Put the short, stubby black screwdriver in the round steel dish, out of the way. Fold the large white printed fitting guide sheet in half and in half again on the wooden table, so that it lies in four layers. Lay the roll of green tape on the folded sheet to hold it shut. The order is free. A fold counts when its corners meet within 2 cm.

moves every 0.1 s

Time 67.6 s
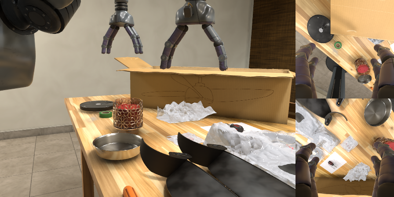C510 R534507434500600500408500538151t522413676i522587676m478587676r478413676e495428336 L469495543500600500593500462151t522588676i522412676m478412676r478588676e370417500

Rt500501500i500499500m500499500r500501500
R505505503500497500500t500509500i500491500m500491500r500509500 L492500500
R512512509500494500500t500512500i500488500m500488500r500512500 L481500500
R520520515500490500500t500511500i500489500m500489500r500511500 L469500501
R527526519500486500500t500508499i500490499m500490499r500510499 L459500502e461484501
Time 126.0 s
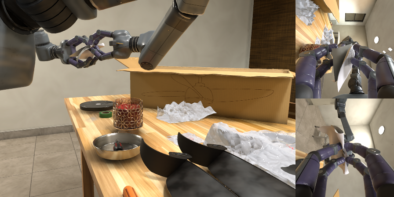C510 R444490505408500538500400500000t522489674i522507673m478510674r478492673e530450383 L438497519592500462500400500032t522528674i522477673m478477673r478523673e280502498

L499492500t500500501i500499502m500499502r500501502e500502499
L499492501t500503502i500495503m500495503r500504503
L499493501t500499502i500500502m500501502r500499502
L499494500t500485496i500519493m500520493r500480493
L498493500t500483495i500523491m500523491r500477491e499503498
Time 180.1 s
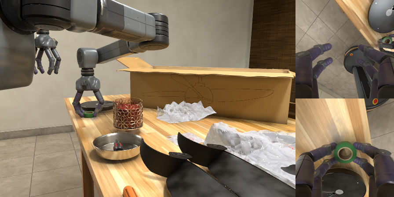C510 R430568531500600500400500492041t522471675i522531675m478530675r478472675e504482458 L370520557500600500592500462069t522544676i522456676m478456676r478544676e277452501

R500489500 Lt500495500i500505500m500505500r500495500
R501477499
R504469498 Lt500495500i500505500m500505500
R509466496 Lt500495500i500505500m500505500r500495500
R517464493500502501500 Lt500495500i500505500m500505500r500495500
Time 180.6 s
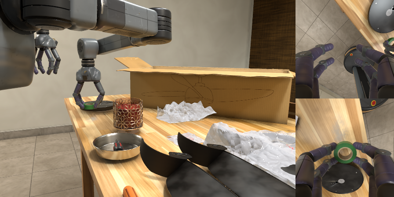C510 R432556530500600500400500492041t522471675i522531675m478530675r478472675e507477456 L370520557500600500592500462058t522539676i522461676m478461676r478539676e277452501

R526465488500504501500 L502500499500500499500t500495500i500505500m500505500r500495500
R536477483500508500500 L507503498499500496500t500495500i500505500m500505500r500495500
R543490479499511500500 L512506496497499492500t500495500i500505500m500505500r500495500
R545497478499513500500e525496463 L518510495495499488500t500495500i500505500m500505500r500495500
R545499478499513500500e522494463 L523513494494499485500t500495500i500505500m500505500r500495500
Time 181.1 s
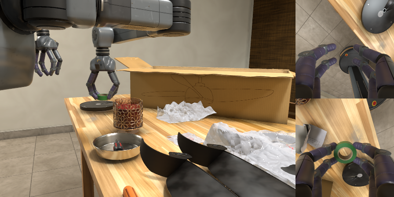C510 R452545521500600501400499509041t522471675i522531675m478530675r478472675e520472439 L376523556511599496592488463043t522531676i522469676m478468676r478532676e276454501

R545499478499513500500 L524514493494499483500t500495500i500505500m500505500r500495500
R546499478499512500500 L524514493494498483500t500495500i500505500m500505500r500495500
R546499478499511499500 L525514493493498482500t500495500i500505500m500505500r500495500
R546500479499509499500 L526515493493499482500t500495500i500505500m500505500r500495500
R547501481499506500500 L529516493494499482500t500495500i500505500m500505500r500495500e501505502
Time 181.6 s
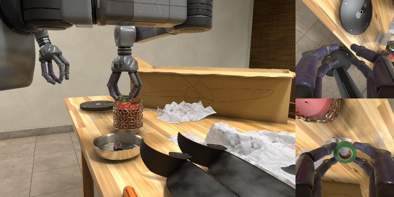C510 R478545509500600500405500530041t522471675i522531675m478530675r478472675e530471417 L391531551542589484584455469028t522523676i522476676m478476676r478524676e275460500

R547501482500503500500 L533517493494498482500t500495500i500505500m500505500r500495500e504506505
R545502483 L538519492494499483500t500495500i500505500m500505500r500495500e508508509
R540502485 L543521490495499485500t500495500i500505500m500505500r500495500e514509514
R531501489 L546520491495499487500t500495500i500505500m500505500r500495500e519508517
R521501492 L546519491496500488500t500495500i500505500m500505500r500495500e523511519
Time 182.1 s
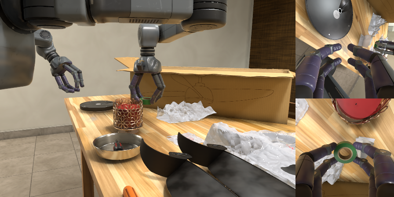C510 R500546500499600501406499533041t522471675i522531675m478530675r478472675e533471399 L414541546565572476568430476013t522515676i522483676m478483676r478517676e282463507

R511501496 L546520491497500488500t500495500i500505500m500505500r500495500e525514519
L546519491497499489500t500495500i500505500m500505500r500495500e527516519
R500500500499501499500 L546516491497499490500t500495500i500505500m500505500r500495500e528516518
L545513491497500491500t500495500i500505500m500505500r500495500e528516516
R500499500500500500500 L542509491498500493500t500497500i500506500m500505500r500495500
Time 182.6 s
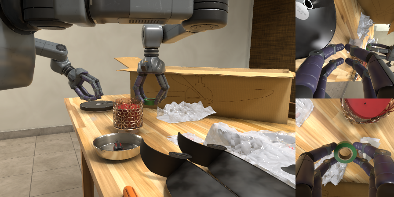C510 R503546499500600500406500534041t522471675i522531675m478530675r478472675e533471398 L440549542577557472554418481000t522507676i522490676m478490676r478510676e298471518

L539505491499499495500t500499499i500502499m500501499r500499499
L537501491500499497500t500495498i500507497m500505498r500495498
L537499490500499498500t500495498m500506498r500495498
L537500490499500498500
L536500491499500498500e530501508
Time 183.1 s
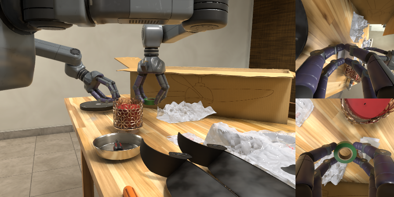C510 R503546499500600500406500533041t522471675i522531675m478530675r478472675e533471398 L461551536580552471549414483000t522506676i522491676m478492676r478508676e313476523

L530499493500499498500e525498506
L521498494m500504498e515501503
L511499496t500497498i500505498e507503501
L503499499500500499500e502501500
Lr500496498
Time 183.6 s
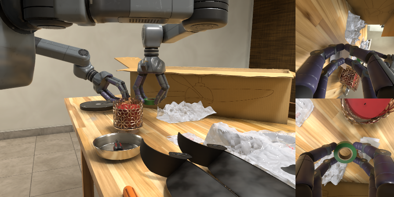C510 R503546499500600500406500533041t522471675i522531675m478530675r478472675e533471398 L471550534582550471547413484000t522507676i522491676m478492676r478508676e321476525

hold
L501500500
L509499497501500501500
L518499493501500503500t500497499
L524498491501500504500m500503498
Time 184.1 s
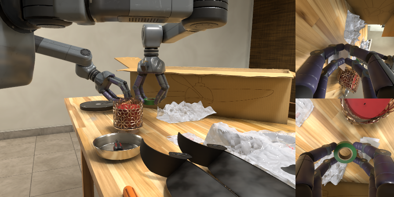C510 R503546499500600500406500533041t522471675i522531675m478530675r478472675e533470398 L475550533581551471549414483000t522507676i522491676m478493676r478508676e325474526

L525498490502500504500i500504498
L524498491
L522499491501499502500t500497498e526488501
L521500491e526488500
L522499492501500501500r500497499e524493499
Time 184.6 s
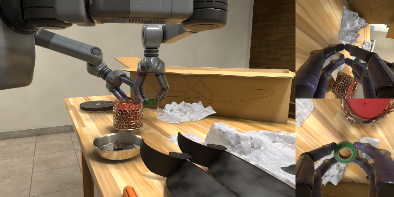C510 R503546499500600500406500533041t522471675i522531675m478530675r478472675e533471398 L488550528578556472553417482000t522507675i522491676m478492675r478508675e340468527

L521499492t500498499e522494498
L520500492e522496498
L518500493500499501500t500495498i500507497m500507497r500493497e520498498
L515500494t500489495i500515493m500515493r500486493e517498498
L509499496t500485493i500521489m500521490r500480490e509499499
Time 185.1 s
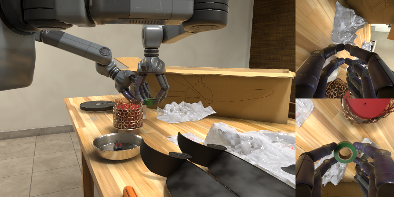C510 R503546499500600500406500533041t522471675i522531675m478530675r478472675e533471398 L499550524577557473554418481000t522506675i522492675m478493675r478507675e351467525

Lt500485493m500520490e504499500
hold
Li500521489
Lt500485493i500522489r500480490
hold
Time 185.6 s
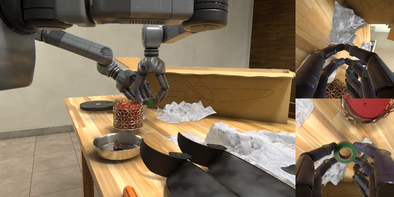C510 R503546499500600500406500533041t522471675i522531675m478530675r478472675e533471398 L500550523577557473554418481000t522505675i522492675m478494675r478507675e352466525

L500498500
L500494501500500499500t500487493i500521489r500481490
Ri501477493m501481494r501521493 L500492501500500498500t500493496i500513494m500511495r500489495
Ri501477493m501481494r501521493 Lt500499499i500503499m500501499r500498499
Ri501477493m501480494r501521493 Lt500500499r500499499
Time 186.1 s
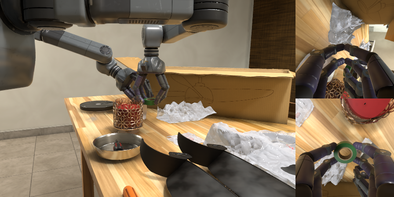C510 R503546499500600500406500533041t522471675i522531675m478530675r478472675e533471398 L500547524578556473553417481000t522507675i522491676m478492675r478508675e351466526

Ri501477493m501480494r501521493 Lm500501499
Ri501477493m501481494r501521493 Li500503499
R499499497i501477493m501481494r501521493
R498499493i501477493m501481494r501521493
R498500491i501477493m501481494r501521493 L501500495
R498500491i501477493m501481494r501521493 L504500488
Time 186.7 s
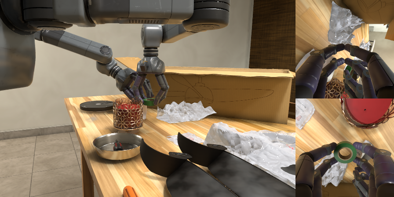C510 R503546496500600500406500533040t522471675i522531675m478530675r478472675e533471395 L500547522578556473553417481000t522507675i522491676m478492675r478508675e351466525

R499500493i501477493m501481494r501521493 L506500484m500503499
Ri501477493m501481494r501521493 L507500484
Ri501477493m501481494r501521493 L504503488
Ri501477493m501481494r501521493 L502505494500500501500
Ri501477493m501481494r501521493 L499506500501500502500t500495498i500507497m500506498r500494498
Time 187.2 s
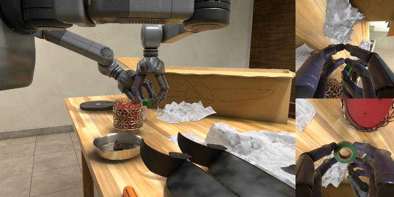C510 R502546495500600500406500533040t522471675i522531675m478530675r478472675e533471394 L503549516578557473554418481000t522507675i522491676m478492675r478509675e355463524

Ri501477493m501481494r501521493 L498505503t500489495i500515493m500514494r500486494
Ri501477493m501481494r501521493 L497504503t500485493i500521489m500520490r500480490
R499499500i501477493m501481494r501521493 L496504505
Ri501477493m501481494r501521493 L494503508t500486494
Ri501477493m501481494r501521493 L493502510500500501500t500486494r500481491
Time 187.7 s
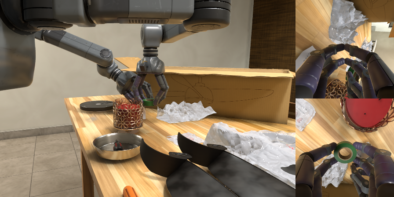C510 R502546495500600500406500533040t522471675i522531675m478530675r478472675e533471394 L500551519577558473554418481000t522505675i522492675m478494674r478507674e354464525

Ri501477493m501481494r501521493 L492502511i500521490
Ri501477493m502481494r501521493 L492504511500500501500t500485493m500520491r500480491
Ri502477493m502481494r502521493 L492505512i500522490
R500500500i502477493m502481494r502521493 L493505511501500501500
Ri502477493m502481494r502521493 L494505507501500502500
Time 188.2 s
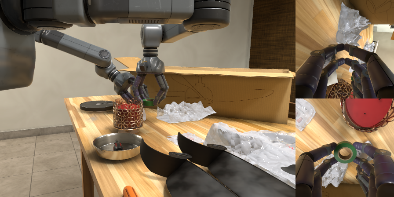C510 R502546495500600500406500533040t522471675i522531675m478530675r478472675e533471394 L496554525576560474556420480000t522505675i522492676m478494675r478507675e350467526

Ri502477493m502481494r502521493 Li500522489
Rt499515495i502477493m502481494r502521493 L500500501
Ri502477493m502481494r502521493
Ri502477493m502481494r502521493
Ri502477493m502481494r502520493
Ri502477493m502481494r502520493
Ri502477493m502481494r502520493
Ri502477493m502481494r502520493 L499502502
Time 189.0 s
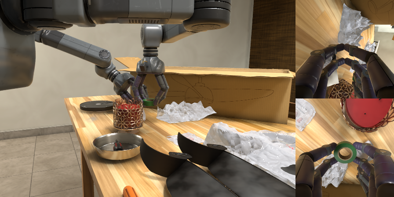C510 R502546495500600500406500533041t522471675i522531675m478530675r478472675e533471394 L496554526575560474557420480000t522505675i522492676m478494675r478507675e350467526

Ri502477493m502481494r502520493 L498505505500500501500
Ri502477493m502481494r502520493 L497508507501500502500
Ri502477493m502481495r502520494 L497511507501500503500
Ri502477493m502481495r502520494 L498513506501500503500
Ri502477493m502481494r502520493 L498514505501500503500
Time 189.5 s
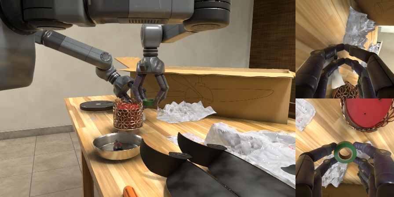C510 R502546495500600500406500533041t522471675i522531675m478531675r478472675e533471394 L495559529573563474560423479000t522505675i522492676m478494675r478507675e352469525

Ri502477493m502480494r502520493 L498513505501500503500
Ri502477493m502480494r502520493 L499512504502500503500
Ri502477493m502480494r502520493 L499511502502500503500
Ri502477493m502480494r502520493 L500509499501500503500e509496498
Ri502477493m502480494r502520493 L500506500e507497499
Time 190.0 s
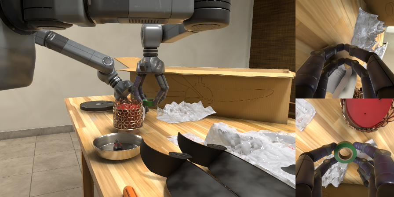C510 R502546495500600500406500533041t522471675i522531675m478531675r478472675e533471394 L494566531569568476564427477000t522505675i522492676m478494675r478507675e356469525

Ri502477493m502480494r502520493 L500504500
Ri502477493m502480494r502520493
Ri502477493m502480494r502520494
Ri502477493m502480494r502520494 Lt500489495i500517492m500515493r500485493
Ri502477493m502480494r502520493 Lt500496498i500507497m500505498r500494498
